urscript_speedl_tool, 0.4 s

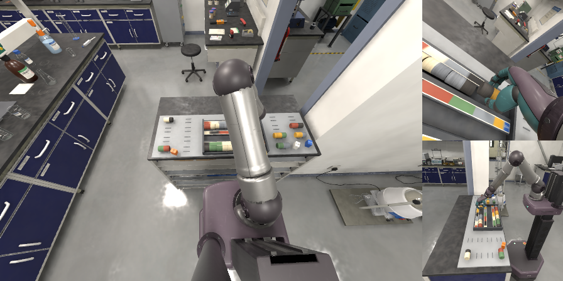R 199 708 564, 0 100 0, -3 0 100, 29, tips 15 25 124, 23 70 125, 6 70 125, -10 42 56, -22 41 51. Base. Camera 795, 0 86 51, 100 0 0

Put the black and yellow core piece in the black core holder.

speedl(in_tool([0.001, -0.002, 0.047, 0.02, 0.00, 0.02]), a=5)
rq_move(217)
set_thumb([0.000, 0.000, 0.000])
set_index([0.000, 0.000, 0.000])
set_middle([0.000, 0.000, 0.000])
set_ring([0.001, 0.002, -0.002])
set_little([0.000, 0.000, 0.000])
set_base([0.000, 0.000, 0.000])
